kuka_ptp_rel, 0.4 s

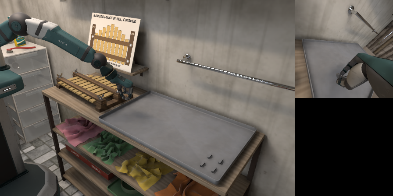R joints -41 54 70 18 13, 597 498 104, -7 12 -99, 86 51 0, 4, tips 15 33 124, 16 58 126, 7 45 63. Torso joints 618. Base. Camera 1364 -254 650, -57 68 -46, 77 64 0

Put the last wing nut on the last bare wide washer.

PTP_REL {A1 -7.17, A2 -5.32, A3 8.40, A4 -3.13, A5 -0.09}
GRIP(0.2)
